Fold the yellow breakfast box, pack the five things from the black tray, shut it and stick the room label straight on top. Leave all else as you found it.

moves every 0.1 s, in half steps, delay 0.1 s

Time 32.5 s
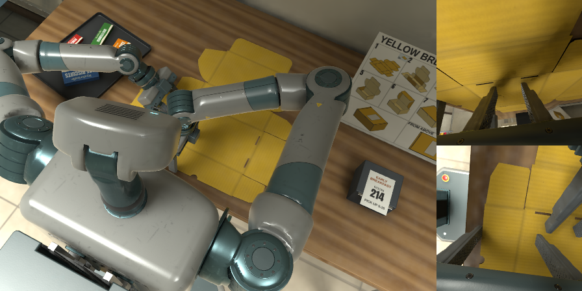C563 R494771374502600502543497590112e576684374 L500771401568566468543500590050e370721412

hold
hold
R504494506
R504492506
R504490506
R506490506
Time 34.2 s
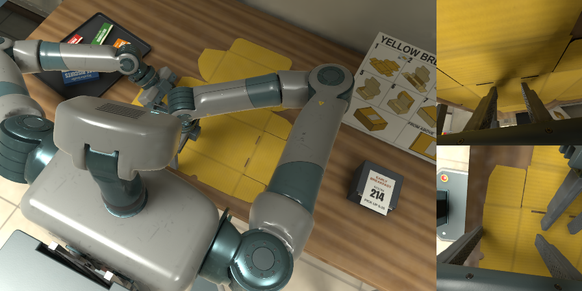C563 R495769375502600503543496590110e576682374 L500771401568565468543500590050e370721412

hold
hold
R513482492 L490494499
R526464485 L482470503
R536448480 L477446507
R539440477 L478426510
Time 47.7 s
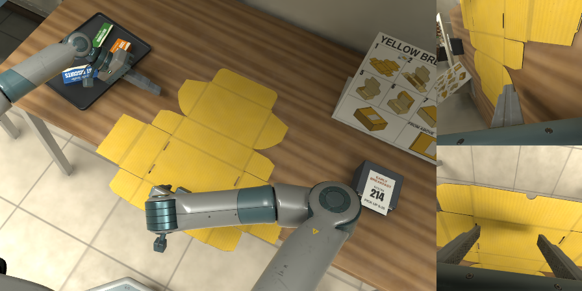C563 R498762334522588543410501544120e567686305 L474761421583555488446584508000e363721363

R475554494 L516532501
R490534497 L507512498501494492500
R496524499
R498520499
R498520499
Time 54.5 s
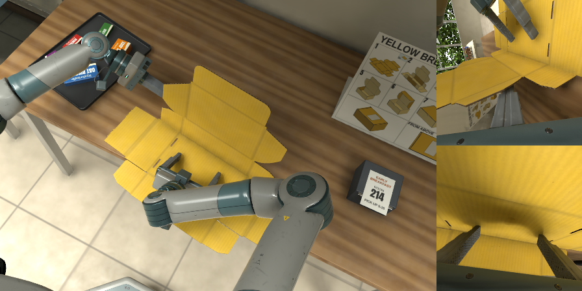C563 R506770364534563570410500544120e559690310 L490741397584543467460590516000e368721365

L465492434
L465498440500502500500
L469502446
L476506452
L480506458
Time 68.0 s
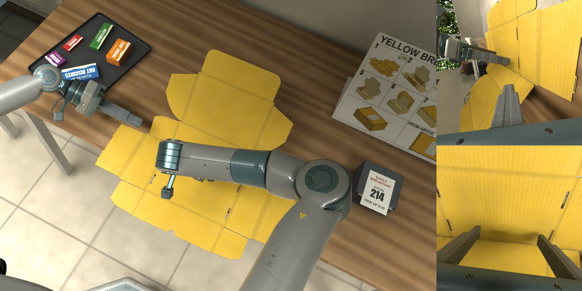C563 R503767362517595527411503546120e562672309 L463754382589540477461592510000e334724346

R495498509466494521500 L501506355497500491500
R493496508466496521500 L498508356497500491500
R494496506464496520500 L496510356497500491500e452496453
R492496506464496520500 L495512360499500491500
R494500506464494520500 L498512358499500491500
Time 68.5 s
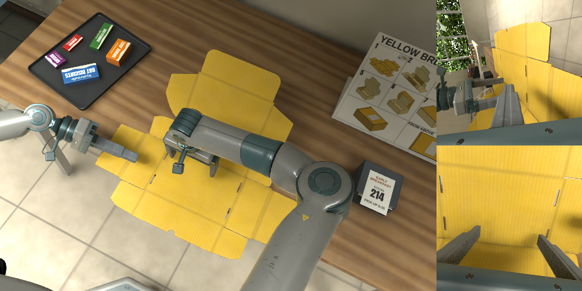C563 R501767364504600505409502542120e562675309 L463756355591535477467594508000e323723336

R496512505464496520500 L501512360497500491500
R499526504465496518500 L503518362497500489500
R499536502475498513500 L504528365496500486500
R500540500 L507540374495500482500
R501530498 L516558400493500475500
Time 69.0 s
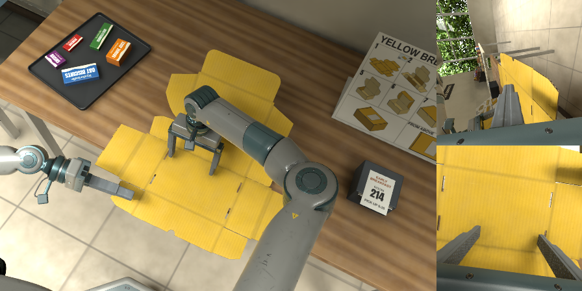C563 R501771365493598482408500540120e557683312 L462760329593528477473596507000e318727326

L525576430493500470500
R501512498500500500500 L534596459490500465500
L542606480491498463500
L554588515493498470500
L561556551496498480500e595592474
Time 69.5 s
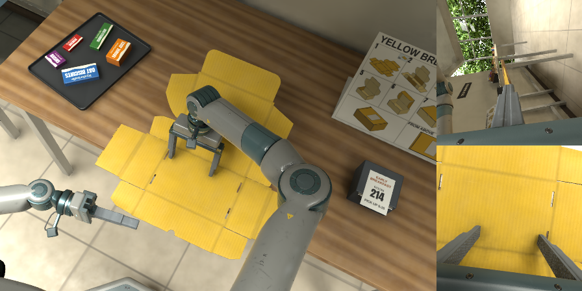C563 R501772365492598481408500540120e556684312 L467774318596509475491600502000e324749307

L554526560
hold
hold
hold
L504498501
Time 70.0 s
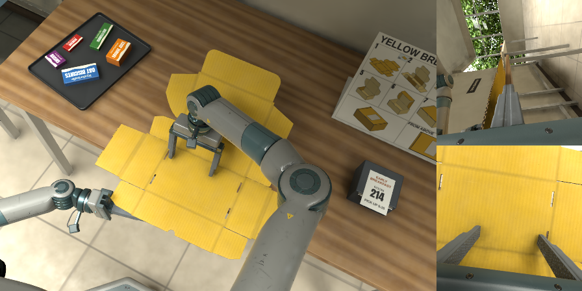C563 R501772365492598481408500540120e556684313 L475781326597500476500600500000e337761304

hold
hold
L501486498
L499472496499498502500
L498460493499494502500
L499458491501486504500
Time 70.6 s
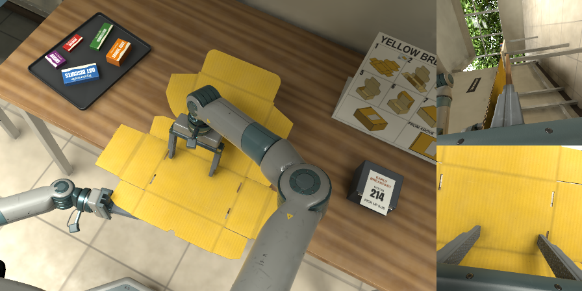C563 R501772365492598481408500540120e556684313 L475779326597500477500600500000e335760304

L498456493503480511500
L499452496502476520500
L502454501504478520500
L503462503503484516500
R501516496 L503470505503490511500
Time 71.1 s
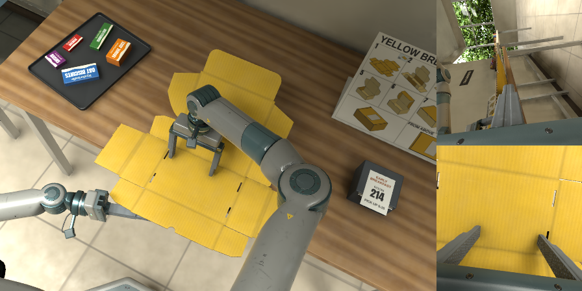C563 R501772366492598481408500540120e556684313 L475771325599510489490600501000e327749314

L503474505499494508500
L508474501500496506500
L511476499500498506500
L505480504501496509500
L499482510501496511500e524396615
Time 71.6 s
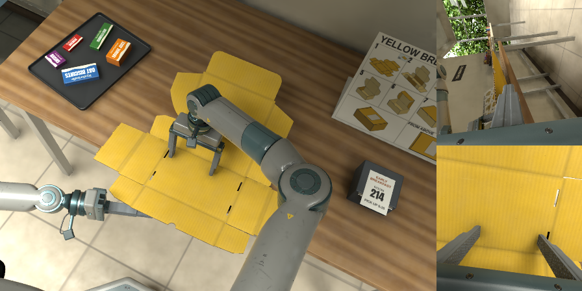C563 R501771366492598481408500540120e556684313 L477766325599515494485599501000e328736331

L496480518502498513500
L499478523501504517500
L502474526502506520500
L507474532501508521500
L512474535503510522500
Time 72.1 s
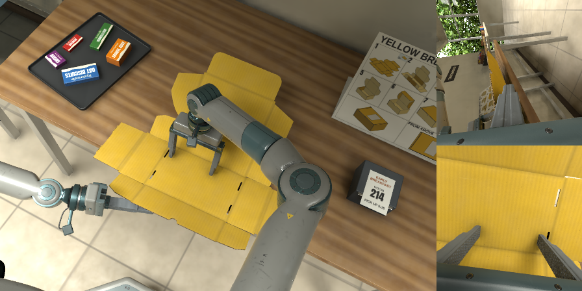C563 R501771366492598481408500540120e556684313 L477762328597523493477597501000e334716350

L518474542503512524500
L524476548503514524500
L527478553503514524500
L526484555505512525500
L528488557505508525500e583374561
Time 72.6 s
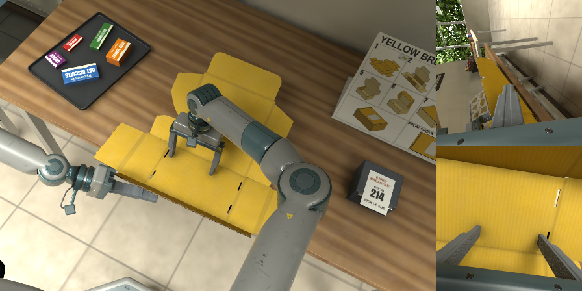C563 R501771366492598481408500540120e556684313 L479758335592537486463593505000e345694364

L526494555505504523500
L521500551504500520500
hold
hold
hold
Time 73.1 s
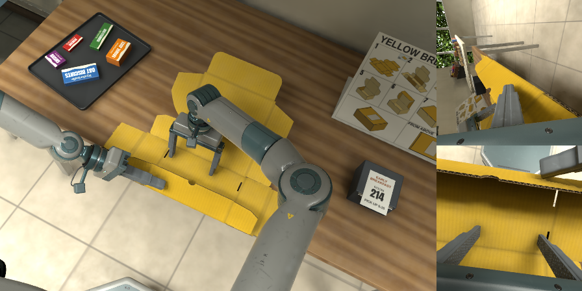C563 R501771366492598482408500540120e556684313 L483758343586549484451587508000e356678371

L505498510
hold
hold
hold
L508502507501500503500
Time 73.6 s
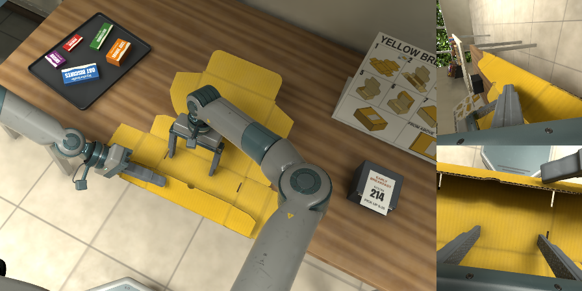C563 R501772366492598481408500540120e556684313 L483758344585550485451587508000e356677371

L512506514503500505500e534476511
Re495506503 L515508519502500507500
L514506521503500505500
L512504516
hold
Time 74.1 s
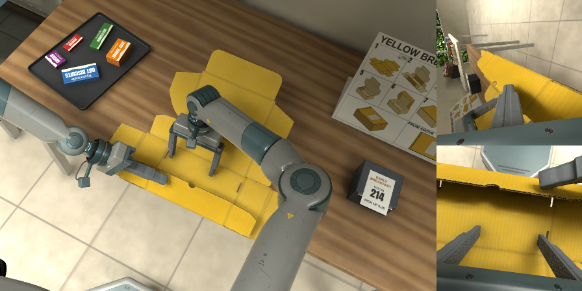C563 R501772366492598481408500540120e556683313 L484759347584553485448585508000e361673372

hold
hold
hold
L507504504
L509508511
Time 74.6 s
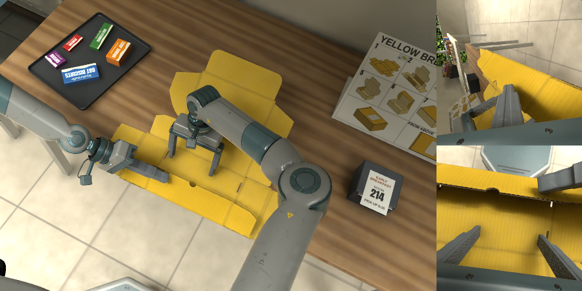C563 R501772366492598482408500540120e556683313 L484759348584553485448585508000e361673373

L512512514
L513514517
L512512514
hold
hold
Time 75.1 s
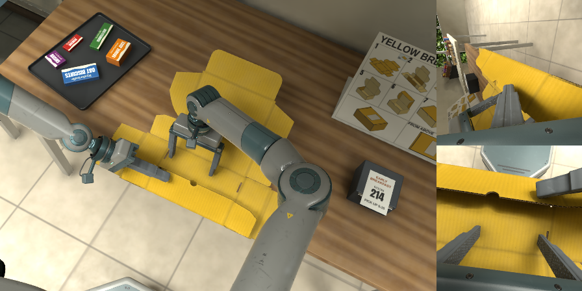C563 R501772366492598482408500540120e556683313 L485761350583553485448585508000e361676373

hold
hold
hold
hold
hold
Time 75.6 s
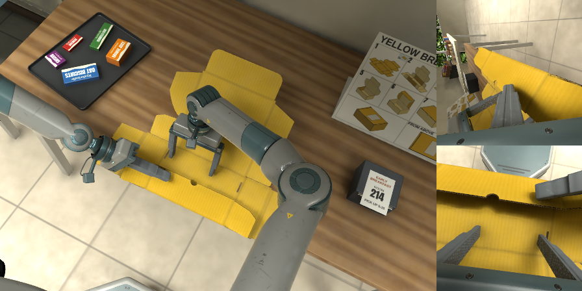C563 R501772366492598482408500540120e556683313 L485761350583553485448585508000e361676373

hold
hold
L510508509
L512514514
L513520519
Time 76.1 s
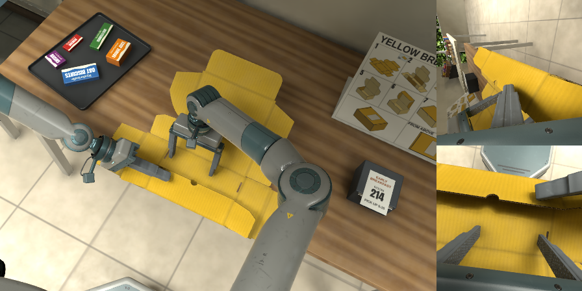C563 R501772366492598482408500540120e556683313 L485761350583553485448585508000e361676373

L514522521
hold
hold
L510514514
hold
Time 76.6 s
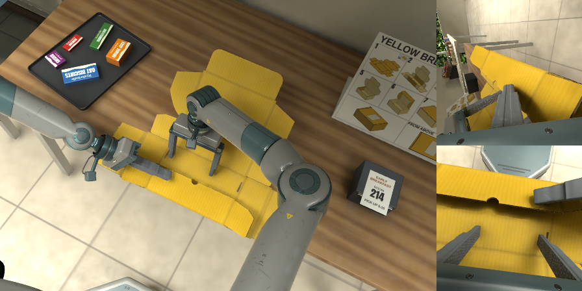C563 R501772366492598482408500540120e556684313 L486763351584552484448585509000e361680372

hold
hold
hold
hold
hold
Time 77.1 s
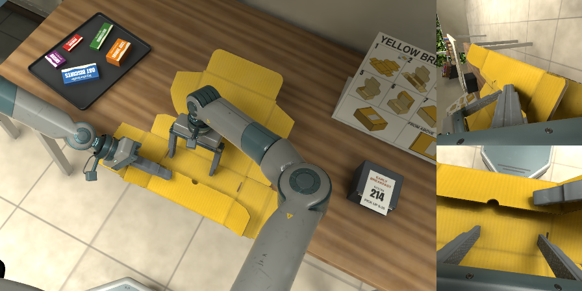C563 R501772366492598482408500540120e556683313 L486764352584553484448585509000e361680372

hold
hold
hold
hold
hold
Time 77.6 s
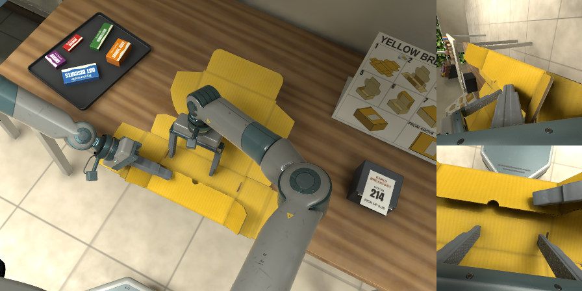C563 R501772366492598482408500540120e556683313 L486764352583553484448585508000e361680373

hold
L506496502
L503488497
L499478485
L495472475
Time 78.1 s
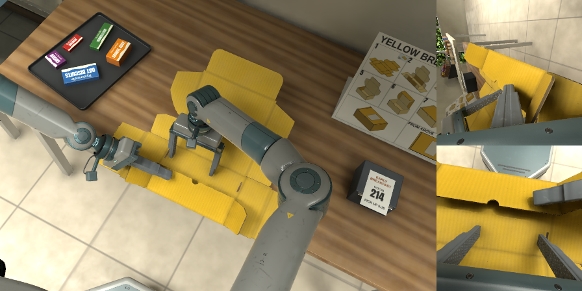C563 R501772366492598482408500540120e556683313 L486763352583553485448585508000e361679373

L491468461501500496500
L486470451501500492500
L484476444498500487500
L482482444497500482500
L482490446496500480500
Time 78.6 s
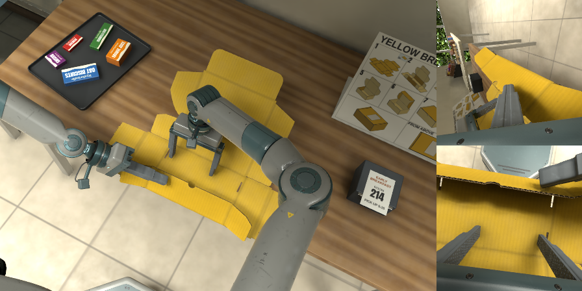C563 R501772366492598482408500540120e556683313 L483757344586548486452588508000e357677371

L481496448497498478500
L481504450497494478500
L482510452496492480500
L485512455497492482500e450594459
L489512463499492485500
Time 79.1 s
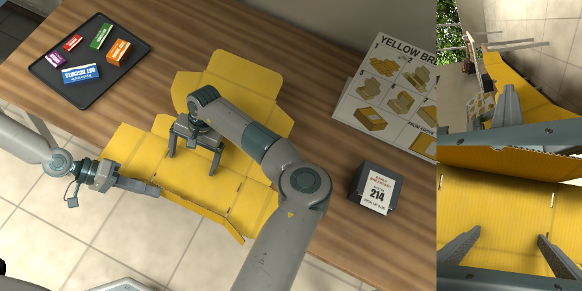C563 R501772366492598482408500540120e556683313 L479758335592536488464593504000e346694365

L493508475
hold
hold
hold
hold
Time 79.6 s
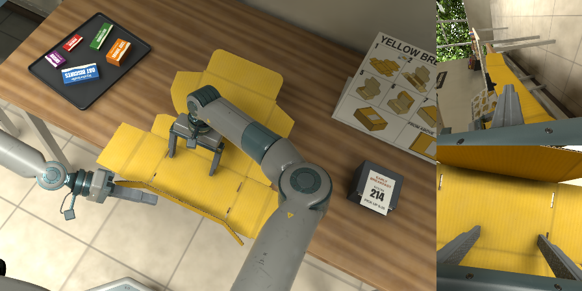C563 R501772366492598482408500540120e556683313 L478759332594532490468595504000e342700362

hold
hold
L501500498
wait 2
L469504492
L436508490
L411518494499494508500
L406524503499488516500
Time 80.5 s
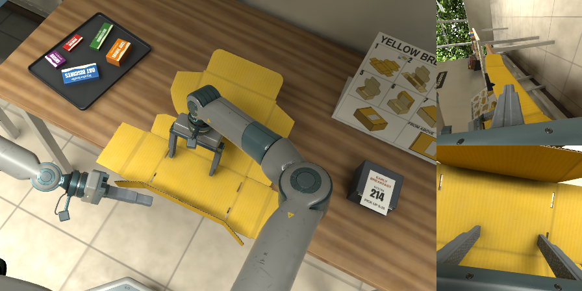C563 R501772366492598482408500540120e556683313 L471761331594533491468595503000e334701356

L421532516500480525500
L434536527500476532500
L443544534501474536500
L445544539501474536500
L457532549501484530500
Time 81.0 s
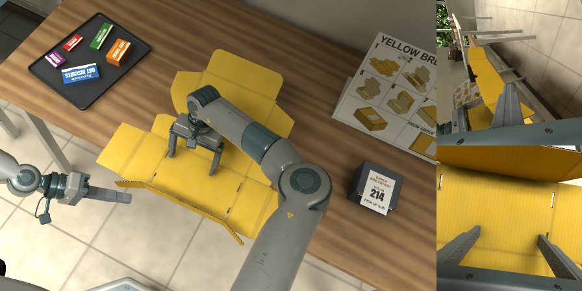C563 R501772366492598482408500540120e556683313 L458768336587549504451587497000e332689357

L473516558500498519500
L489502566501514509500
L500494565501526504500
L510490566499534502500
L521490566500538500500
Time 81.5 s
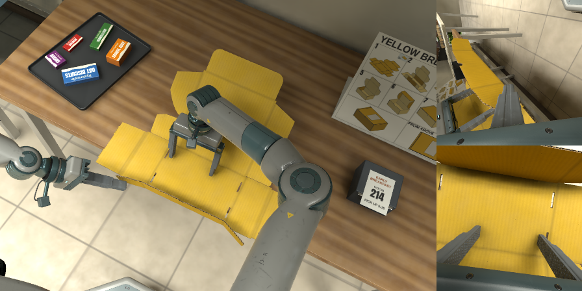C563 R501772366492598482408500540120e556683313 L455769348583556498444583501000e332680358

L537490562500538500500e521524513
L549492556500540500500e535542522
L561490545501538503500e550554529
L569490533501536503500
L572488517502530501500
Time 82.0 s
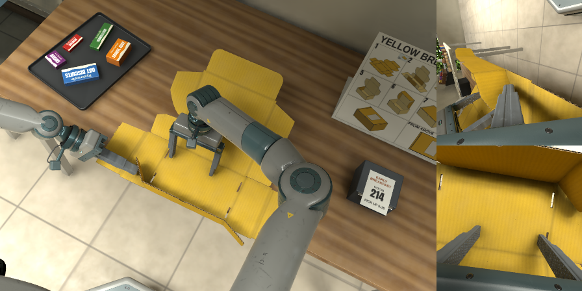C563 R501772366492598482408500540120e556684312 L464768358579556476446583516000e338687362

L574488505500522500500
L570488491500516500500
L565490481500512500500
L555492472501510498500
L547494465501510498500
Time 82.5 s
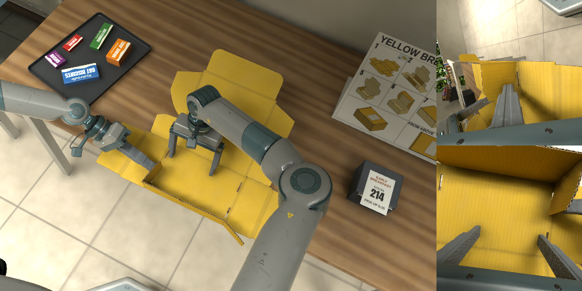C563 R501772366492598482408500540120e556684312 L477766357576556466449583522000e351689368

L537498457500510500500e543498518
L532500454500510500500
L523502455500508500500
L517502459500506500500
L510504468
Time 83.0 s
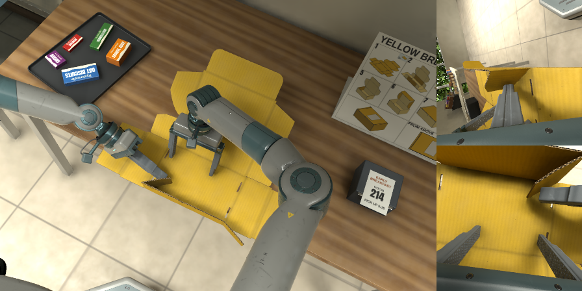C563 R501772366492598482408500540120e556683313 L482766349574556462450583525000e357689371

L506502477500504500500
L504502487
hold
hold
hold
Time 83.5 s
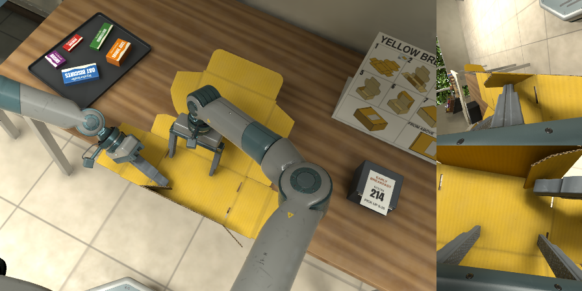C563 R501772366492598482408500540120e556683313 L483766347573556460451583526000e359689371

L498498508502498501500
L493496521502496501500
L484494537500492500500
L472492548500488500500
L461496550500486500500
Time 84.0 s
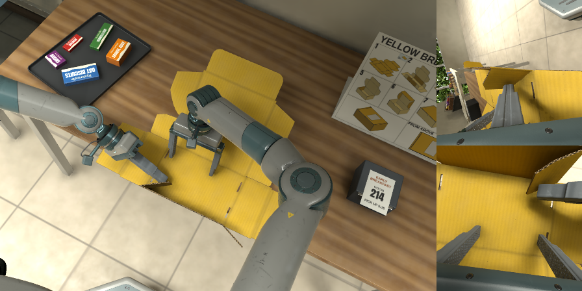C563 R501772366492598482408500540120e556683313 L482766350574556462450583525000e357689371

L449498547500486500500e449498477
L442500536500486500500
L437500526500486500500
L432502514500486500500
L432502503500484500500
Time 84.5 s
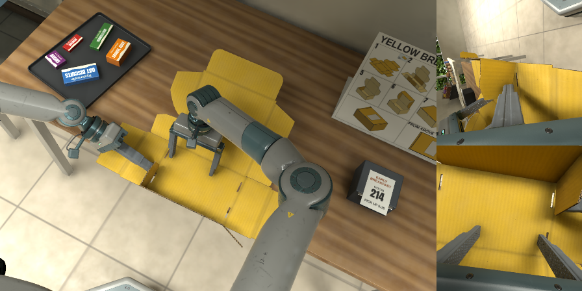C563 R501772366492598482408500540120e556683313 L470766358577556470448583520000e344689365

L448502498
hold
hold
hold
hold
